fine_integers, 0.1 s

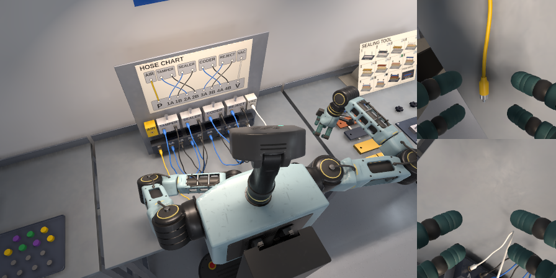R 331 -461 221, 9 11 -99, -76 65 0, 40, tips 19 -28 112, 19 28 113, -19 28 112, -19 -28 112. L 206 -3 53, 0 3 -100, 91 -42 -2, 41, tips 19 28 113, 19 -29 113, -19 -28 113, -19 28 112. Base. Camera -186 193 1115, 58 -17 -80, -33 -94 -4
33142,-46055,22056,-12651,27290,980,3961,1874,-2785,11218,1857,2796,11265,-1857,2793,11217,-1857,-2814,11236,20570,-277,5313,-26194,-16799,-212,4062,1861,2831,11252,1857,-2851,11270,-1857,-2831,11283,-1857,2803,11242,0,0,0

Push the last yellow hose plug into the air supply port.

33164,-45990,22073,-12656,27288,972,3948,1873,-2802,11224,1857,2824,11211,-1857,2845,11225,-1857,-2820,11191,20334,-997,5195,-26703,-16215,-295,4003,1860,2825,11298,1857,-2852,11304,-1857,-2853,11292,-1857,2845,11294,-5,0,0
